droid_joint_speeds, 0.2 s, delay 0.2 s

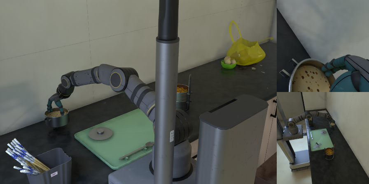R joints 2 63 18 50 -18 32 1, 705 99 84, 0 0 -100, 98 22 0, 78, tips 13 -4 104, 20 87 105, 6 86 106. Torso joints 590. Base. Camera -563 670 819, 69 -58 -43, -65 -76 -1

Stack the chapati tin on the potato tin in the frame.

[-0.27, -0.58, -0.71, 0.65, -0.08, -0.02, 1.05, 0.00, -0.001, -0.005, -0.001, -0.001, -0.008, -0.002, 0.000, 0.007, -0.003, 0.000, 0.000, 0.000, 0.00]
